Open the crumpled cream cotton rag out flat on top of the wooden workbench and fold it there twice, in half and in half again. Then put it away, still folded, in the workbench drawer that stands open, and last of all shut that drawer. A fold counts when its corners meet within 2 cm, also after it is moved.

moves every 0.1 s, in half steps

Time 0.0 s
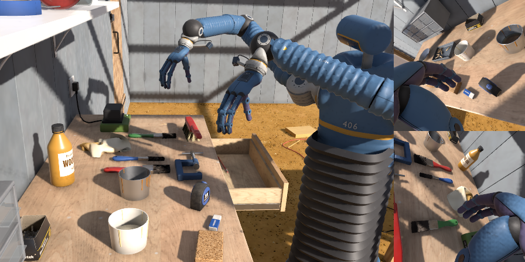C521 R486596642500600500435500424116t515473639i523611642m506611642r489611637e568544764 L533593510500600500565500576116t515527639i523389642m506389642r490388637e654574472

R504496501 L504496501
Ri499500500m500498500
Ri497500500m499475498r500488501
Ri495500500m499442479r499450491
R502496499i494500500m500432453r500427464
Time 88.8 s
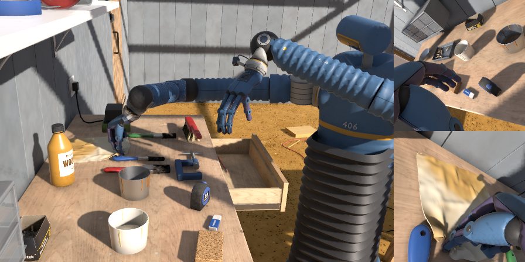C521 R435646573503600498413504548000t516532645i516543638m506538573r491535558e496611678 L533593510500600500565500576116t515527639i523389642m506389642r490388637e654574472

R503494501t501528495i503481491m500500496
R501488502500500500500
R495476504496500495500i502481490
R490464508495500491500i502480489m501500497e498486494
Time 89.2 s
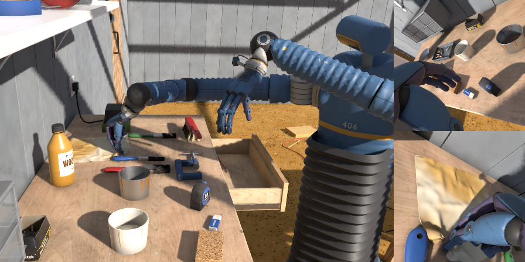C521 R434643574506600497413507548000t516532645i517543638m506539572r491535558e496610679 L532593510500600500565500576116t515527639i523389642m506389642r490388637e654574472

R483460512491500484500
R476462516489500478500t501529495
R476472516489500480500
R484480509492500488500t499500499i498506504m500495509r500496513
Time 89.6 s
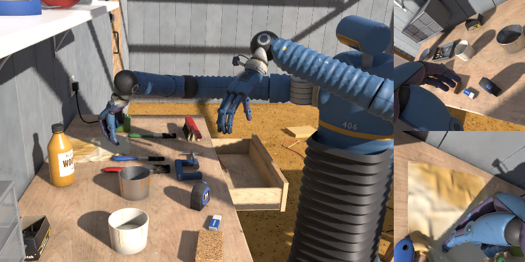C521 R429637576519598489415522547000t516532645i517543638m507539571r491535558e496607678 L533593510500600500565500576116t515527639i523389642m506389642r490388637e654574472

R493488504496500493500t499502499i498503504
Rt499503499
Rt499505499i500498500
R504494501i500498500
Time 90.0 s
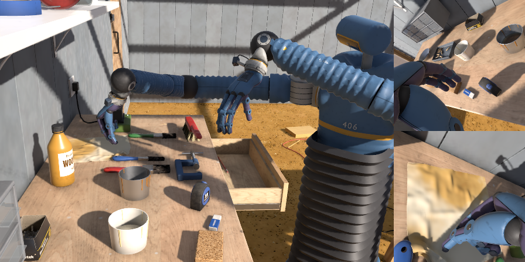C521 R429636577521597488415524547000t517534644i515547643m506535578r491531571e496607678 L533593510500600500565500576116t515527639i523389642m506389642r490388637e654574472

Rt498505499
Rt499504500i501495498m500500501r500500499
Rt498504500i501494498m500500498r500500496
R504496501501498502500i501495498
R509496501502496508500t499496500i500505500m500499500r500500499
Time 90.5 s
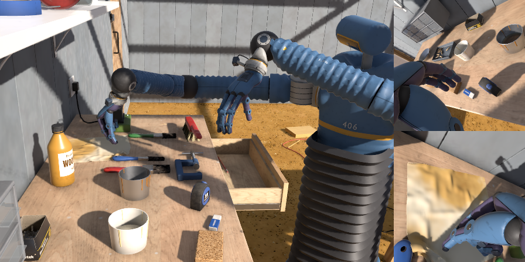C521 R429636577520597489414523546000t516534644i515546643m506535577r491531567e496607679 L533593510500600500565500576116t515527639i523389642m506389642r490388637e654574472

R514496504505490515500t499486500i500516500m500500503r500500502
R520496504507484523500t499481500i500519500r500500503
R525496507509482529500i500517500m500500503
R527498506510480532500
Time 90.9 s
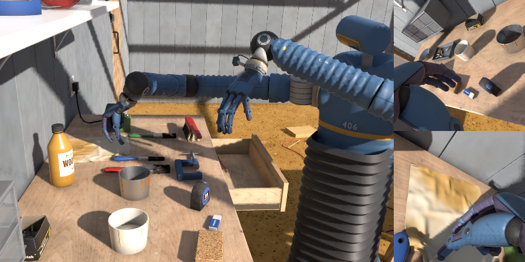C521 R432637578504600496407505537017t517518644i515566642m506534580r491531570e497607684 L533593510500600500565500576116t515527639i523389642m506389642r490388637e654574472

R527500506510478532500
R527500506510478530500t499497499m500501501
R528500508510480530500
R526500508510480532500
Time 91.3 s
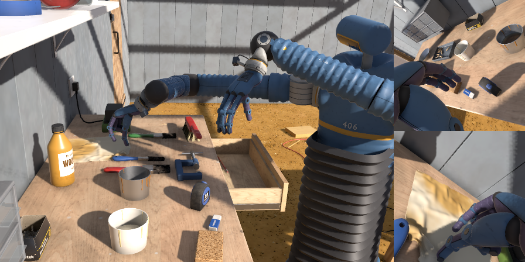C521 R435637580483599502404483523018t517518644i515568642m506534581r491531570e499608692 L533593510500600500565500576116t515527639i523389642m506389642r490388637e654574472

R525500507509482529500
R520500504507486521500
R513498502504490513500
R507498502
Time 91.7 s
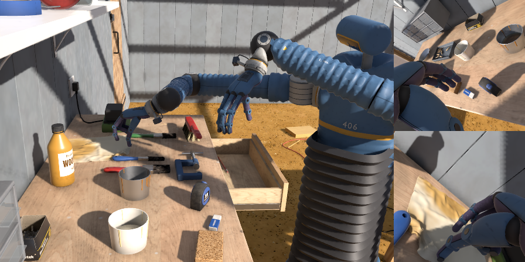C521 R438638581466594504407466511018t517518644i515568642m506534581r491531570e500609698 L533593510500600500565500576116t515527639i523389642m506389642r490388637e654574472

hold
hold
hold
R503496501498502494500t499499499i500498500
R502498499498502486500e498494492
